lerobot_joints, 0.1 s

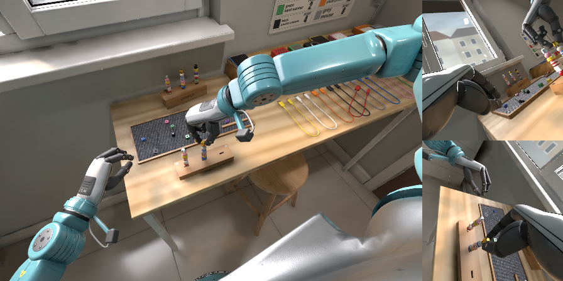R joints 98 62 -103 130 58 -47 37, 448 -171 109, 0 0 -100, 74 67 0, 1, tips 15 34 124, 16 57 126, 7 44 68. L joints 22 28 -43 101 -41 1 81, 519 22 55, 50 -64 -59, -54 30 -79, 2, tips 15 -38 124, 21 -55 125, 4 -56 125. Torso joints 229. Base. Camera 165 -36 524, 52 -29 -80, -49 -87 0
{"right_j1.pos": 98.4, "right_j2.pos": 62.4, "right_j3.pos": -102.9, "right_j4.pos": 129.5, "right_j5.pos": 57.6, "right_j6.pos": -46.8, "right_j7.pos": 36.5, "right_grip.pos": 1, "right_thumb_x.pos": 15.4, "right_thumb_y.pos": 34.1, "right_thumb_z.pos": 124.3, "right_index_x.pos": 16.2, "right_index_y.pos": 56.5, "right_index_z.pos": 125.6, "right_middle_x.pos": 6.8, "right_middle_y.pos": 43.6, "right_middle_z.pos": 67.7, "left_j1.pos": 22.2, "left_j2.pos": 28.4, "left_j3.pos": -42.7, "left_j4.pos": 101.3, "left_j5.pos": -41.2, "left_j6.pos": 1.3, "left_j7.pos": 80.7, "left_grip.pos": 3, "left_thumb_x.pos": 14.8, "left_thumb_y.pos": -38.1, "left_thumb_z.pos": 124.2, "left_index_x.pos": 21.0, "left_index_y.pos": -55.3, "left_index_z.pos": 125.3, "left_middle_x.pos": 4.2, "left_middle_y.pos": -55.6, "left_middle_z.pos": 125.4, "t1.pos": 229.4, "forward.pos": 0.0, "left.pos": 0.0, "turn_left.pos": 0.0}

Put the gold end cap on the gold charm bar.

{"right_j1.pos": 98.0, "right_j2.pos": 62.3, "right_j3.pos": -103.0, "right_j4.pos": 129.6, "right_j5.pos": 57.1, "right_j6.pos": -46.7, "right_j7.pos": 36.9, "right_grip.pos": 0, "right_thumb_x.pos": 16.2, "right_thumb_y.pos": 39.1, "right_thumb_z.pos": 123.1, "right_index_x.pos": 16.9, "right_index_y.pos": 51.6, "right_index_z.pos": 124.1, "right_middle_x.pos": 6.8, "right_middle_y.pos": 43.5, "right_middle_z.pos": 67.7, "left_j1.pos": 22.2, "left_j2.pos": 28.4, "left_j3.pos": -42.7, "left_j4.pos": 101.3, "left_j5.pos": -41.2, "left_j6.pos": 1.3, "left_j7.pos": 80.7, "left_grip.pos": 2, "left_thumb_x.pos": 14.6, "left_thumb_y.pos": -38.5, "left_thumb_z.pos": 124.3, "left_index_x.pos": 21.0, "left_index_y.pos": -55.5, "left_index_z.pos": 125.4, "left_middle_x.pos": 4.3, "left_middle_y.pos": -55.9, "left_middle_z.pos": 124.9, "t1.pos": 229.4, "forward.pos": 0.1, "left.pos": -0.2, "turn_left.pos": 0.0}
